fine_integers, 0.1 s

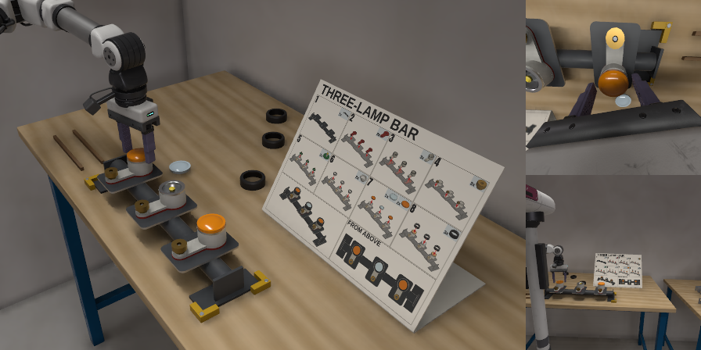R 577 -74 106, -1 -1 -100, -25 97 0, 64. Base. Camera 179 -1072 711, 50 68 -54, 80 -59 -1
57729,-7428,10551,3974,-31077,82,6413,0,0,0

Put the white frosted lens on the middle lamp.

57928,-7324,12351,3972,-31080,107,7013,16,-16,0
